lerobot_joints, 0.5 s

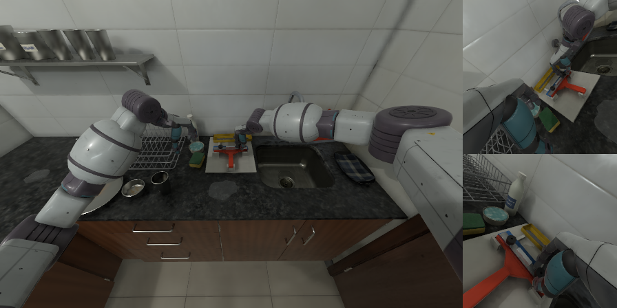R joints 105 29 -106 77 66 -41 41, 887 -57 74, 0 0 -100, 93 37 0, 18, tips 22 40 152, 33 78 154, 9 79 154. L joints 60 38 -27 110 49 -88 14, 726 206 214, 0 0 -100, -91 41 0, 86, tips 21 -5 153, 30 -111 155, 6 -112 154. Torso joints 507. Base. Head 0 42. Camera 180 0 644, 74 0 -67, 0 -100 0
{"right_j1.pos": 104.7, "right_j2.pos": 28.6, "right_j3.pos": -105.6, "right_j4.pos": 76.6, "right_j5.pos": 65.6, "right_j6.pos": -40.6, "right_j7.pos": 41.1, "right_grip.pos": 15, "right_thumb_x.pos": 21.6, "right_thumb_y.pos": 40.1, "right_thumb_z.pos": 152.5, "right_index_x.pos": 33.2, "right_index_y.pos": 77.7, "right_index_z.pos": 154.2, "right_middle_x.pos": 9.1, "right_middle_y.pos": 79.1, "right_middle_z.pos": 154.1, "left_j1.pos": 60.1, "left_j2.pos": 38.4, "left_j3.pos": -26.6, "left_j4.pos": 110.2, "left_j5.pos": 48.9, "left_j6.pos": -88.2, "left_j7.pos": 13.8, "left_grip.pos": 72, "left_thumb_x.pos": 20.9, "left_thumb_y.pos": -4.9, "left_thumb_z.pos": 153.1, "left_index_x.pos": 30.1, "left_index_y.pos": -111.0, "left_index_z.pos": 154.8, "left_middle_x.pos": 5.8, "left_middle_y.pos": -111.5, "left_middle_z.pos": 154.5, "t1.pos": 507.4, "forward.pos": 0.0, "left.pos": 0.0, "turn_left.pos": 0.0, "pan.pos": -0.1, "tilt.pos": 42.1}

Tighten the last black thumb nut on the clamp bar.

{"right_j1.pos": 104.1, "right_j2.pos": 25.8, "right_j3.pos": -104.7, "right_j4.pos": 78.7, "right_j5.pos": 51.7, "right_j6.pos": -56.3, "right_j7.pos": 73.3, "right_grip.pos": 2, "right_thumb_x.pos": 22.3, "right_thumb_y.pos": 48.8, "right_thumb_z.pos": 150.6, "right_index_x.pos": 33.3, "right_index_y.pos": 73.0, "right_index_z.pos": 152.9, "right_middle_x.pos": 8.6, "right_middle_y.pos": 73.8, "right_middle_z.pos": 152.0, "left_j1.pos": 60.0, "left_j2.pos": 38.4, "left_j3.pos": -26.6, "left_j4.pos": 110.1, "left_j5.pos": 49.0, "left_j6.pos": -88.1, "left_j7.pos": 13.8, "left_grip.pos": 73, "left_thumb_x.pos": 21.0, "left_thumb_y.pos": -4.5, "left_thumb_z.pos": 153.1, "left_index_x.pos": 30.0, "left_index_y.pos": -111.3, "left_index_z.pos": 154.8, "left_middle_x.pos": 5.9, "left_middle_y.pos": -111.8, "left_middle_z.pos": 154.5, "t1.pos": 507.5, "forward.pos": 0.0, "left.pos": 0.0, "turn_left.pos": 0.0, "pan.pos": -0.1, "tilt.pos": 42.1}
